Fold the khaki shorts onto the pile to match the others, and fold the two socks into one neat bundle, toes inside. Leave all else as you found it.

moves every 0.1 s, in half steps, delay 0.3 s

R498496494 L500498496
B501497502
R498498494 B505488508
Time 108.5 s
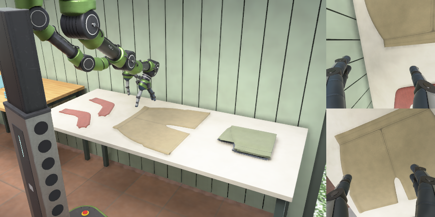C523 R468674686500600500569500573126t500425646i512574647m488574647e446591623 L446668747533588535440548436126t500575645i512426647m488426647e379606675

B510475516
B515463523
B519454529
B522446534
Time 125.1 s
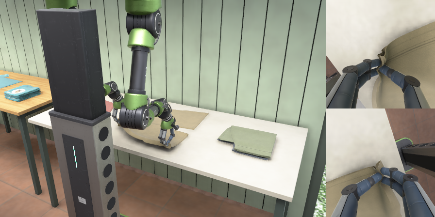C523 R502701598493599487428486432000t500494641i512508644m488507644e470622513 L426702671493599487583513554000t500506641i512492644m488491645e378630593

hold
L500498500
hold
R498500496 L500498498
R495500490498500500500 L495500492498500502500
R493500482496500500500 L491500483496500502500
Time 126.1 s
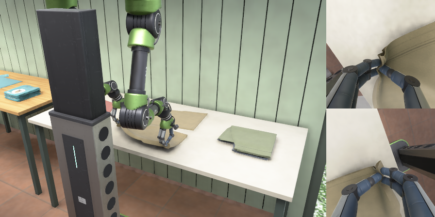C523 R500700595491598483428482433000t500494642i512508644m488507644e470621513 L425701668491598483583517554000t500506641i512492644m488491645e378629592

R470498446485502509500 L468498444484500507500
R466496440483502509500 L464496438483500509500
R466496438481502509500 L464496436483500509500
R466494436481502509500 L464496436483500511500
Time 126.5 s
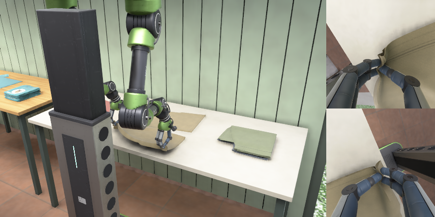C523 R496700588487596476428474435000t500494642i512508644m488507644e470620510 L421701661487596476582524552000t500506641i512492644m488491645e376629589

R468492438481502509500 L468494440483500511500i500514494
R470490444481502509500 L470492446481500511500
R473486452483500509500 L475490452483500509500
R477484459484500507500 L477488459485498509500t500484492
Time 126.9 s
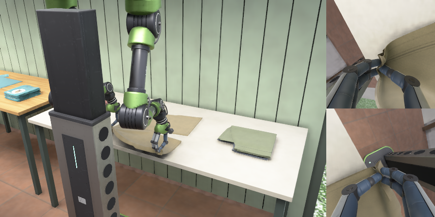C523 R490699577482592466429463439000t500494642i512508644m488507644e471618505 L414700649482592466580534549000t500506641i512492644m488491645e374628583

R482484467486500507500 L482488465486500507500m500515493
R486484473488500507500 L484488475488500507500
R491482483490500505500 L491486483488500505500
R495476490492502505500 L495484492490500505500
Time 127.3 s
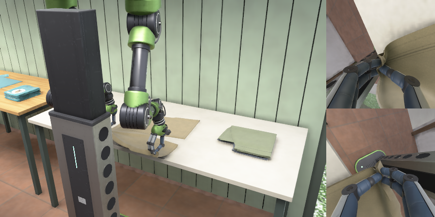C523 R486697568477587456431454444000t500494642i512508644m488507644e472616502 L410698641477587457578543546000t500506641i512492644m488491645e372627580

R498468498 L500480498492500505500
R500456504494500502500 L500474500492500505500
R503446508 L500470500492500505500
R507438512496500502500 L502470502
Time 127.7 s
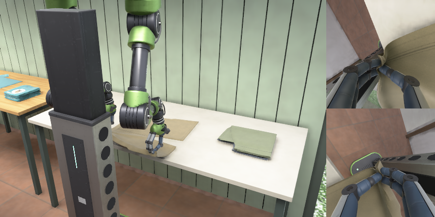C523 R484693565474584452432449447000t500494642i512508644m488507644e472615501 L408695638474584452576548543000t500505641i512492644m488491645e372627580

R507438514496500502500m500486493 L502472504496500502500
R509440517 L502474506
R512442525500500500500 L503476508
R518444535504500498500 L505476512
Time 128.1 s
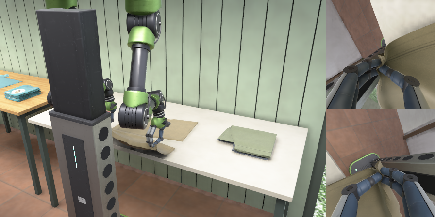C523 R485684567474583450433447448000t500494642i512508644m488507644e471615501 L409690638473581449575551541000t500505641i512492644m488491645e373627582

R525446548506500498500 L507478516
R530448556506500496500 L509480517
R532452564508500495500 L511482521
R532458564508500495500 L511484521
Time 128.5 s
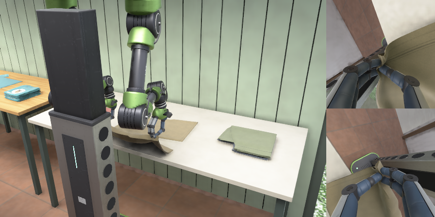C523 R487673571474583451433448447000t500494642i512508644m488507644e470617505 L409686639472581448575552541000t500505641i512492644m488491645e374628583

R532468562508500495500 L511486521
R532476556 L511490519
R530482552504500498500 L511490519
R527484546504500498500 L509492517
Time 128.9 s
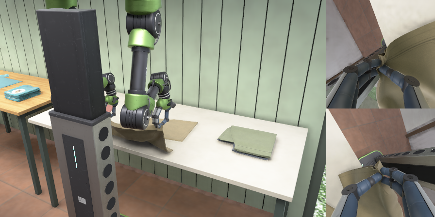C523 R493665583476586455432452445000t500494642i512508644m488507644e471622515 L411683643472581448575552541000t500505641i512492644m488491645e375628587

R523486541 L509492515
R518490535504500498500 L507494514
R514492529 L505496512
R512494523 L505498512
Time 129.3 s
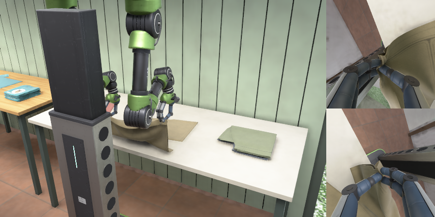C523 R498662592477587457431455444000t500494642i512508644m488507644e472626526 L413682647472581448575552541000t500505641i512492644m488491645e377629591

R509494517 L503498508
R509498513 L502498506
hold
hold
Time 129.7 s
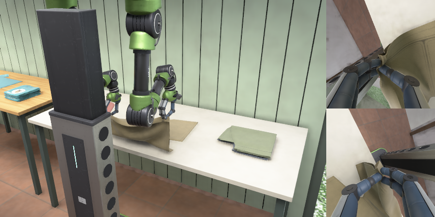C523 R501661597478588458431456443000t500494642i512508644m488507644e474628532 L414681649472581448575552541000t500505641i512492644m488491645e379630593

hold
hold
hold
hold
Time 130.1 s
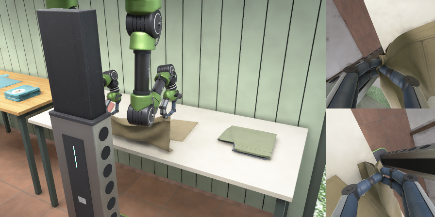C523 R502661599478588458431456443000t500494642i512508644m488507644e475629534 L415681650472581448575552541000t500505641i512492644m488491645e379630594

R498498496 L498498496
hold
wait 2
R500498498
hold
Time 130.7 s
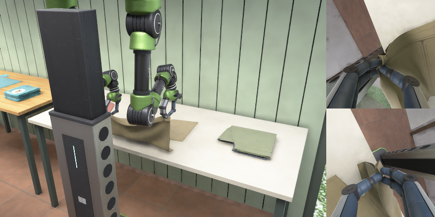C523 R502661599478588458431456443000t500494642i512508644m488507644e475629534 L415681650472581448575552541000t500505641i512492644m488491645e379630594

B501500500
B508500500
B520500501
B534500501
R505502510500500500500 B544500501
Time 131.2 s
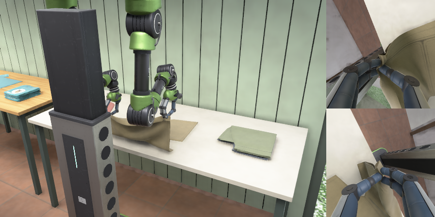C523 R502661599478588458431456443000t500494642i512508644m488507644e475629534 L415681650472581448575552541000t500505641i512492644m488491645e379630594

B551500501
B552500502
B548500502
B538500501
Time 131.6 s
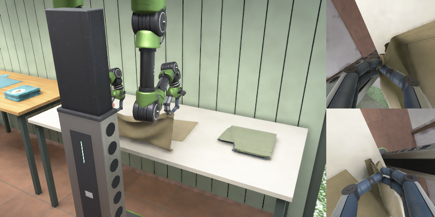C523 R509660612478588459431456443000t500494642i512508644m488507644e481629545 L421681662472581448575552541000t500505641i512492644m488491645e385630605

L495496490 B526501500
B512501500
hold
hold
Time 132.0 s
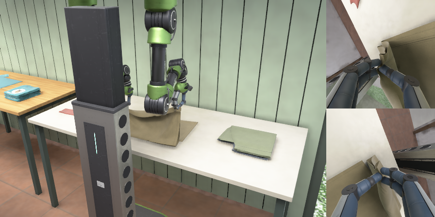C523 R518661630478588458431456443000t500494642i512508644m488507644e490628563 L430681680472580447575552541000t500505641i512492644m488491645e394630622

hold
hold
hold
hold
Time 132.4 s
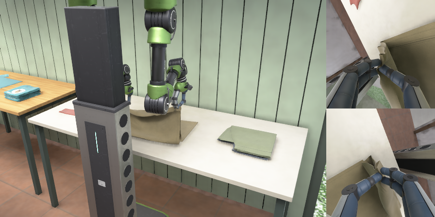C523 R518660630479589459431457442000t500494642i512508644m488507644e491628565 L430681680473581448575552541000t500505641i512492644m488491645e395630624

hold
hold
hold
hold
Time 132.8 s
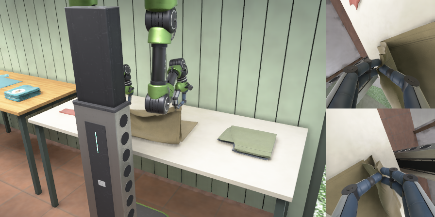C523 R518661631478588458431456443000t500494642i512508644m488507644e491628566 L431681681472581448575552541000t500505641i512492644m488491645e395630625

R500500500 L500500500
hold
hold
hold
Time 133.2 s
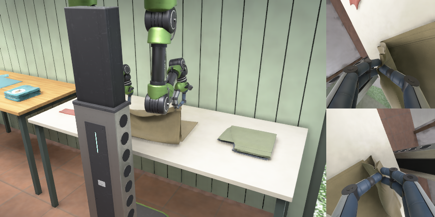C523 R518661630478588459431456443000t500494642i512508644m488507644e491628565 L430681681473581448575552541000t500505641i512492644m488491645e395630625

hold
R502498504 L500500500
R505500512 L502502504
R511502521 L505504508
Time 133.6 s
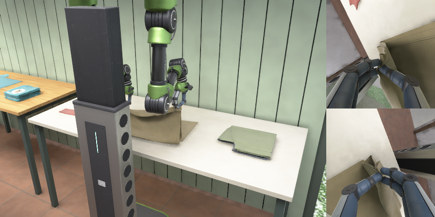C523 R518661631478588459431456443000t500494642i512508644m488507644e491628566 L431681681472581448575552541000t500505641i512492644m488491645e395630625

R514504531498500502500 L505506512
R519506541 L507510516498502500500
R523508549498500502500 L509514519
R526514554498500500500 L511516521
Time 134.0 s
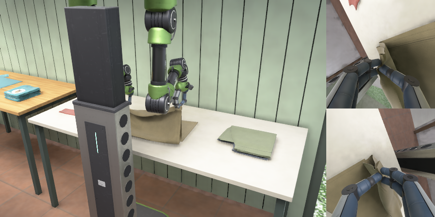C523 R519661633478588459431456443000t500494642i512508644m488507644e492629568 L431681682472581448575552541000t500505641i512492644m488491645e396630626

R530520558496502502500 L514518523498500502500
R530524562 L514518525
R532526562498500502500 L512518525
R532528562498500500500 L510518525500500500500
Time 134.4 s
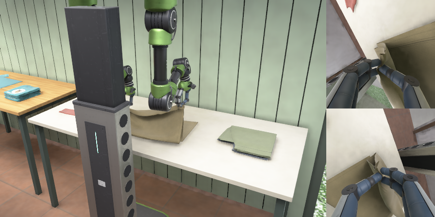C523 R524663642477587457431454444000t500494642i512508644m488507644e495630577 L433684686472580447575553540000t500505641i512492644m488491645e397630630

R534530560498500500500 L510520525498500500500
R532534560498500502500 L510522525498500502500
R530540560498498502500 L510524523498500502500
R528548562498498502500 L509524521498500502500
